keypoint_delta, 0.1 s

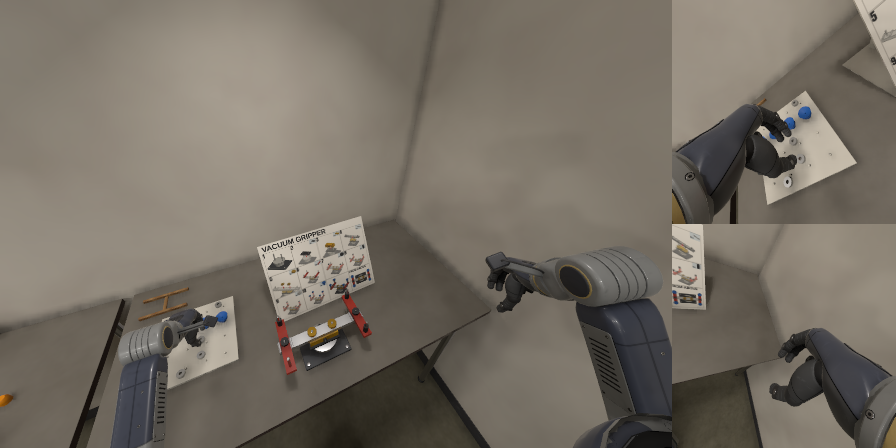R 365 436 299, 0 100 0, 33 0 94, 44, tips 15 18 124, 24 76 125, 6 76 125, -10 40 66, -22 39 59. L -404 659 319, -1 100 3, 41 3 -91, 29, tips 15 -25 125, 24 -69 126, 7 -68 125, -10 -40 66, -21 -39 59. Base. Camera 804, 0 61 79, 100 0 0

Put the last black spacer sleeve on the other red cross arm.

R500500500498500495501500504t500500500i500500500m500501500r500500500l500500500 L455512490499500498499501498t500500500i500501500m500500500r500500500l500500500 B500500500
